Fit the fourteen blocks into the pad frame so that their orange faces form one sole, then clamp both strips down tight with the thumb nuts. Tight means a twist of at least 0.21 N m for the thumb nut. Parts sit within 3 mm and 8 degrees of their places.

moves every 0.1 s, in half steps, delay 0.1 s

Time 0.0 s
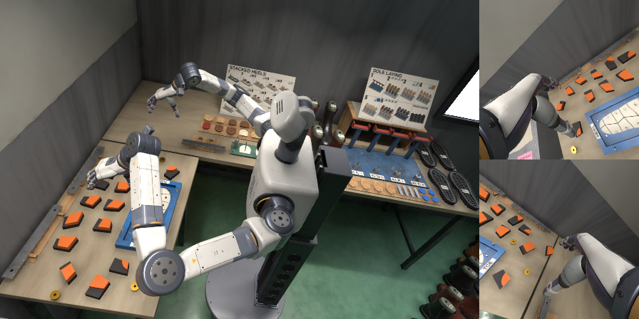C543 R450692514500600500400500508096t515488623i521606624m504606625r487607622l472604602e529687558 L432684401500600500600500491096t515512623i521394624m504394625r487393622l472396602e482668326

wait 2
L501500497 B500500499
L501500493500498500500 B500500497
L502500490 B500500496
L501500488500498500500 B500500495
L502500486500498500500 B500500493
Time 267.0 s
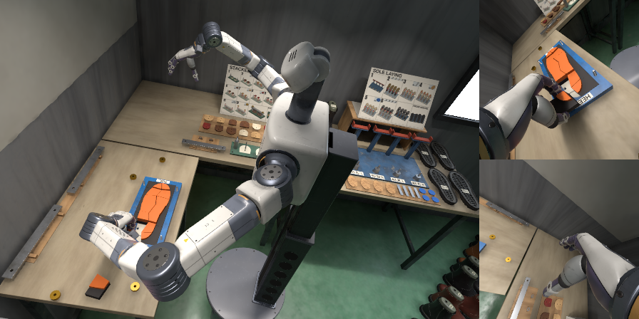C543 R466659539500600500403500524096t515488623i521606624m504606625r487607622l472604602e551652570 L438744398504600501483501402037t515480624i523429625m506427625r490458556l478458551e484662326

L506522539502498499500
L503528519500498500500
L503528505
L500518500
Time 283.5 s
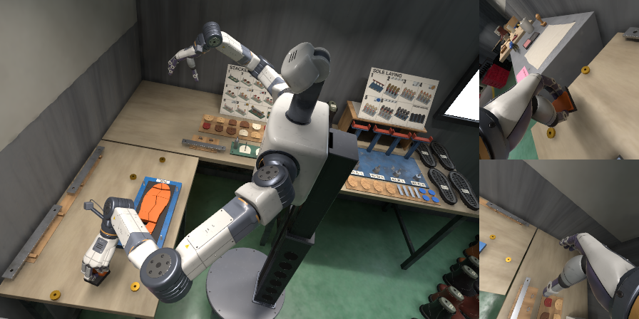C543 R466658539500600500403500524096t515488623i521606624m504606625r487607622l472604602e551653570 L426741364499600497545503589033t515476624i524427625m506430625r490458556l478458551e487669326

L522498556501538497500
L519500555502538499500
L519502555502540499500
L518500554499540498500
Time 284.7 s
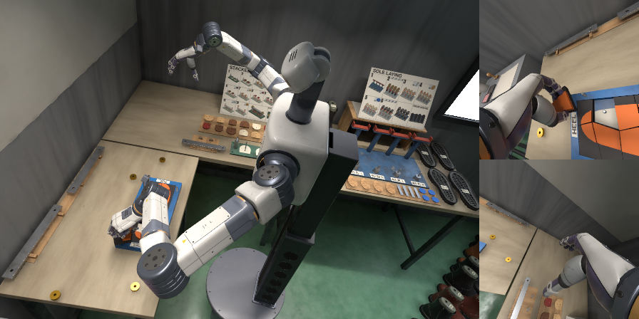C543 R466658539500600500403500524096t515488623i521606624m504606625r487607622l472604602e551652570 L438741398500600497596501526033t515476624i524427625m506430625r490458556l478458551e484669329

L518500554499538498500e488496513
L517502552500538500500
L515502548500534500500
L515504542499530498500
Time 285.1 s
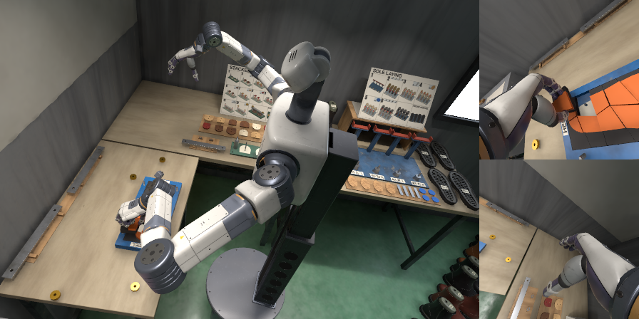C543 R466658539500600500403500524096t515488623i521606624m504606625r487607622l472604602e551652570 L441741408500600496600500500033t515476624i524427625m506430625r490458556l478458551e482669332

L511504535499526498500
L506510526500520500500
L505516518502512499500
L503518510502506499500
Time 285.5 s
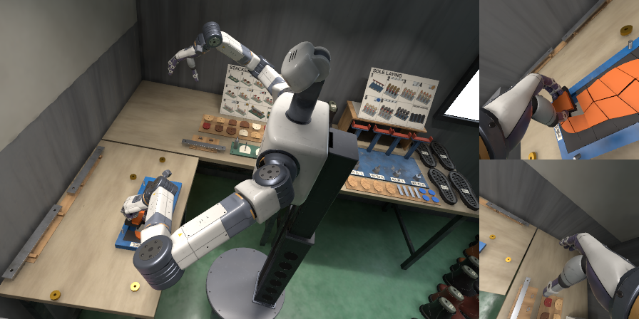C543 R466658539500600500403500524096t515488623i521606624m504606625r487607622l472604602e551652570 L443743414500600496599499485033t515476624i524427625m506430625r490458556l478458551e481670334

L502514504
hold
hold
L500500500
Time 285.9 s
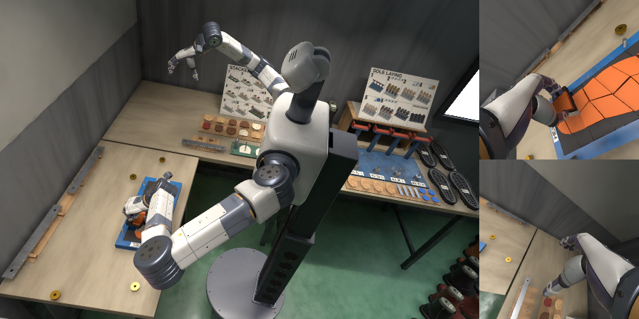C543 R466658539500600500403500524096t515488623i521606624m504606625r487607622l472604602e551652570 L443745415500600496599499484033t515476624i524427625m506430625r490458556l478458551e481671334

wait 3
L501500497498500501500
L502502495498502501500
hold
L501504497
L502504499
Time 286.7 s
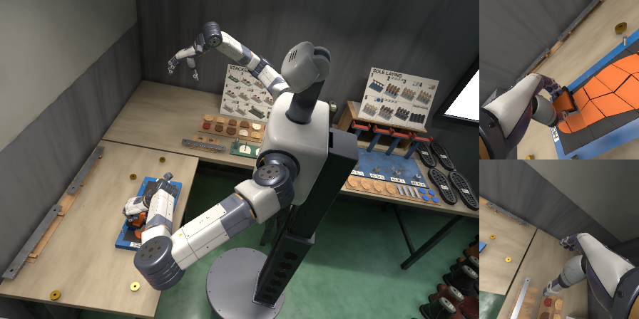C543 R466658539500600500403500524096t515488623i521606624m504606625r487607622l472604602e551652570 L443746414500600495599499483033t515476624i524427625m506430625r490458556l478458551e481671334

L502506499
L500506500
L500508500
L500506500
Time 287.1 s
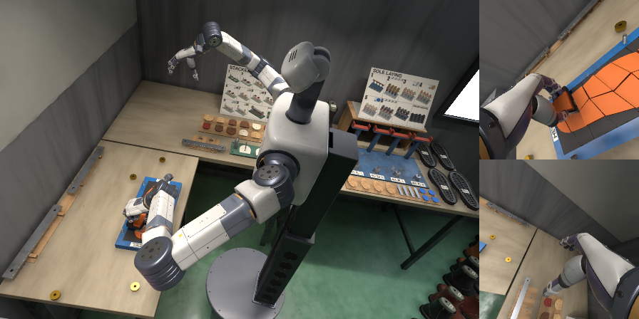C543 R466658539500600500403500524096t515488623i521606624m504606625r487607622l472604602e551652570 L444747414500600495599499484033t515476624i524427625m506430625r490458556l478458551e481672334

L500506500
hold
hold
hold
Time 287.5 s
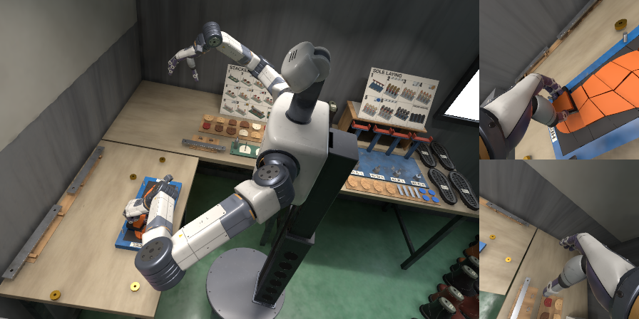C543 R466658539500600500403500524096t515488623i521606624m504606625r487607622l472604602e551652570 L444748414500600495599499483033t515476624i524427625m506430625r490458556l478458551e481672334

hold
L503502501
L503504501e496498502
L501506502501500502500
L498506501
L500506500
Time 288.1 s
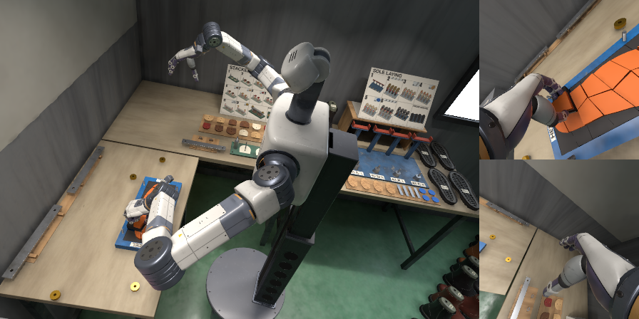C543 R466659539500600500403500524096t515488623i521606624m504606625r487607622l472604602e551653570 L444749414499600496599500484033t515476624i524427625m506430625r490458556l478458551e481672335

L502506499
L502506499
L502506499
L502504499
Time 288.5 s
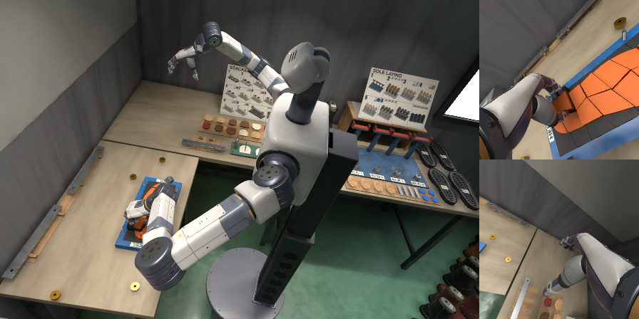C543 R466658539500600500403500524096t515488623i521606624m504606625r487607622l472604602e551653570 L444751414499600496599500483033t515476624i524427625m506430625r490458556l478458551e481673335

L502502499
hold
hold
Lt500484496i498508498m500507498r500499500
L500500500
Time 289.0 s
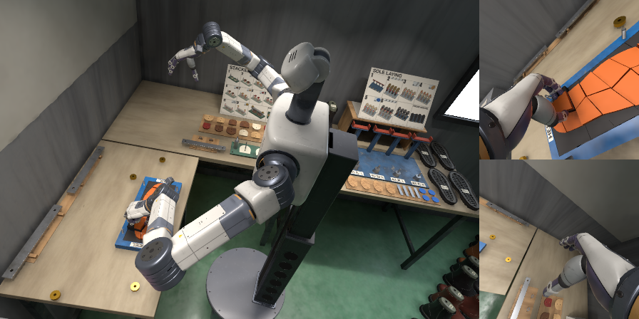C543 R466658539500600500403500524096t515488623i521606624m504606625r487607622l472604602e551653570 L444751414499600496599500483033t515476624i524427625m506430625r490458556l478458551e482673335

hold
hold
hold
L500500500502498499500
hold
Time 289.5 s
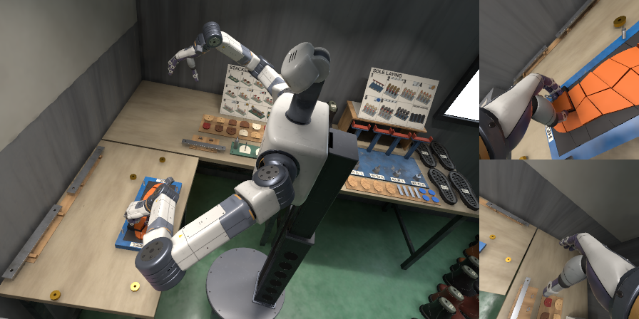C543 R466658539500600500403500524096t515488623i521606624m504606625r487607622l472604602e551653570 L444751414499600496599500484033t515476624i523427625m506430625r490457556l478458551e482673335

L499502498
hold
L498502501
L499502503
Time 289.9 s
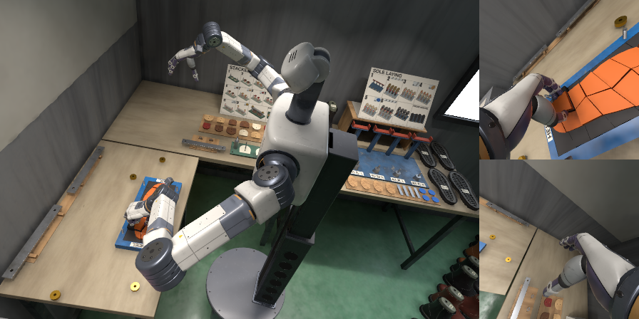C543 R466658539500600500403500524096t515488623i521606624m504606625r487607622l472604602e551653570 L444752414500600497599500484033t515476624i523427625m506430625r490457556l478458551e482674335

hold
L500502500
hold
L499502498502500499500
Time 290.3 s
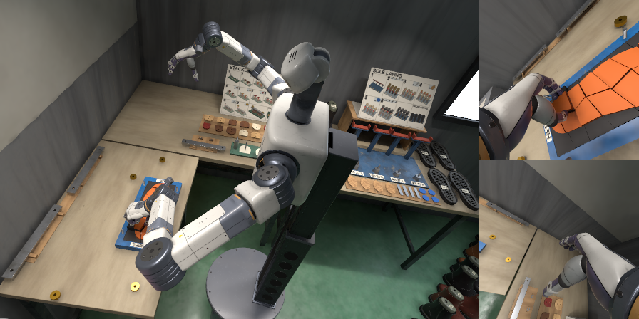C543 R466658539500600500403500524096t515488623i521606624m504606625r487607622l472604602e551653570 L444752414500600497599500484033t515476624i523427625m506430625r490457556l478458551e482674335

L497504499503500501500
L499504498503500501500
L499506498503500501500
L498500501500500500500
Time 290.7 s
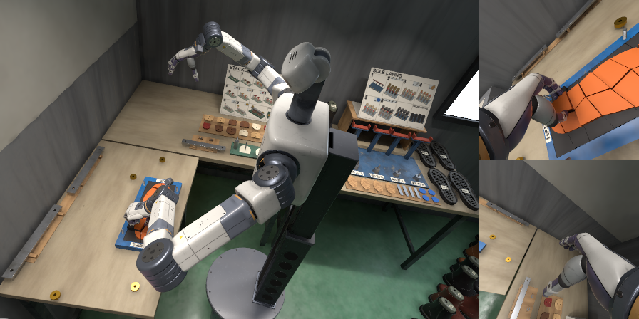C543 R466658539500600500403500524096t515488623i521606624m504606625r487607622l472604602e551653570 L444752414499600499599501484033t515477624i523427625m506430624r490457556l478458551e482674334

L497500499500500500500
hold
hold
hold
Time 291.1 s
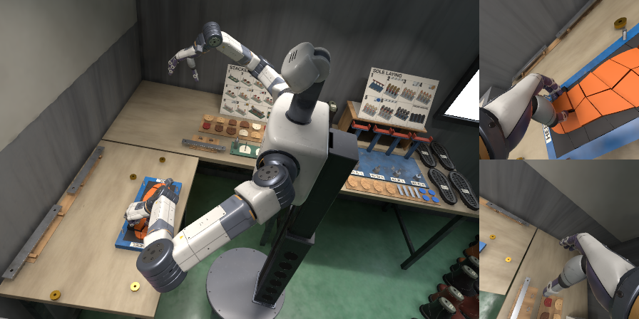C543 R466658539500600500403500524096t515488623i521606624m504606625r487607622l472604602e551653570 L444752414499600498599501484033t515477624i523427625m506430624r490457556l478458551e482674334

Li500506499
hold
L498500501
hold
L501498502501498502500
hold
L499502503
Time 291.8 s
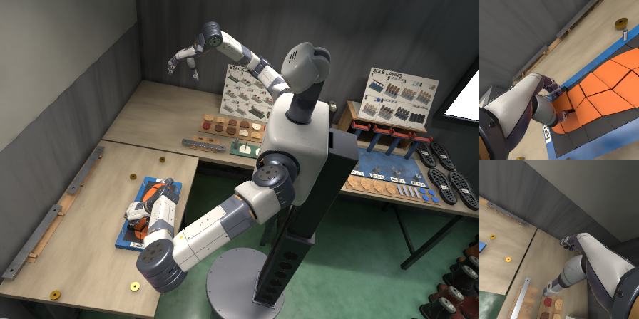C543 R466658539500600500403500524096t515488623i521606624m504606625r487607622l472604602e551653570 L444752414498600499599502485033t514477624i523427625m506430625r490457556l478458551e482674334

L498502501502500499500
L498504501
hold
L500506500502502499500
